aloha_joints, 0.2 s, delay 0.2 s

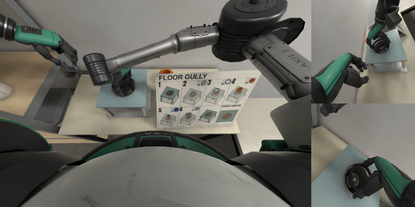R joints 90 -3 -102 99 -130 88 -73, 374 157 179, 0 0 -100, 100 0 0, 92, tips 15 -6 124, 24 100 125, 6 102 126, -10 42 57, -22 41 52. L joints 14 51 16 110 86 -100 -41, 401 342 273, 0 0 -100, -49 87 0, 18, tips 15 -30 125, 24 -63 125, 7 -63 126, -10 -40 66, -22 -39 59. Torso joints 337. Base. Head 0 62. Camera 82 0 572, 43 0 -90, 0 -100 0
[0.237, 0.889, 0.273, 1.927, 1.499, -1.738, -0.714, 0.19, 0.015, -0.030, 0.125, 0.024, -0.063, 0.125, 0.007, -0.063, 0.126, -0.010, -0.040, 0.066, -0.022, -0.039, 0.059, 1.579, -0.051, -1.787, 1.735, -2.270, 1.542, -1.268, 0.96, 0.015, -0.006, 0.124, 0.024, 0.100, 0.125, 0.006, 0.102, 0.126, -0.010, 0.042, 0.057, -0.022, 0.041, 0.052, 0.337, 0.000, 0.000, 0.000, 0.000, 1.080]

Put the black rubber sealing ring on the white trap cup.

[0.238, 0.889, 0.273, 1.926, 1.499, -1.738, -0.714, 0.19, 0.015, -0.030, 0.125, 0.024, -0.064, 0.125, 0.007, -0.063, 0.126, -0.010, -0.040, 0.066, -0.021, -0.039, 0.059, 1.507, -0.040, -1.759, 1.732, -2.336, 1.574, -1.296, 0.80, 0.015, 0.004, 0.126, 0.024, 0.094, 0.126, 0.006, 0.098, 0.126, -0.011, 0.042, 0.058, -0.021, 0.041, 0.053, 0.337, 0.000, 0.000, 0.000, 0.001, 1.079]
